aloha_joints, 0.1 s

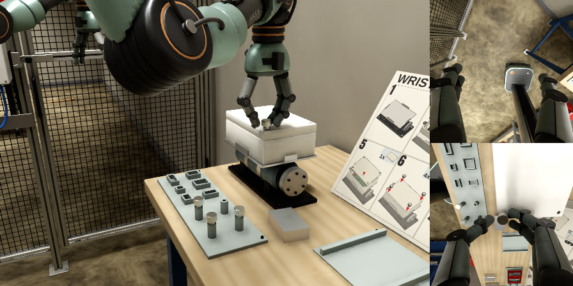R joints 6 25 103 26 -107 37, 444 -355 182, 0 0 -100, 85 -52 0, 25, tips 0 -22 146, 12 20 147, -12 20 146. L joints 28 9 87 9 -115 90, 547 297 242, 0 0 -100, 0 -100 0, 126, tips 0 75 145, 12 -74 147, -12 -74 147. Torso joints 932. Base. Camera -179 -666 384, 77 54 -34, 57 -82 -1
[0.492, 0.164, 1.523, 0.161, -2.012, 1.562, 1.00, 0.000, 0.075, 0.145, 0.012, -0.074, 0.147, -0.012, -0.074, 0.147, 0.110, 0.429, 1.790, 0.448, -1.874, 0.648, 0.19, 0.000, -0.022, 0.146, 0.012, 0.020, 0.147, -0.012, 0.020, 0.146, 0.932, 0.000, 0.000, 0.000]

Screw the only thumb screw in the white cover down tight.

[0.492, 0.164, 1.522, 0.161, -2.012, 1.562, 1.00, 0.000, 0.075, 0.145, 0.012, -0.074, 0.147, -0.012, -0.074, 0.147, 0.109, 0.432, 1.787, 0.451, -1.869, 0.647, 0.19, 0.000, -0.022, 0.145, 0.012, 0.020, 0.147, -0.012, 0.020, 0.146, 0.932, 0.000, 0.000, 0.000]
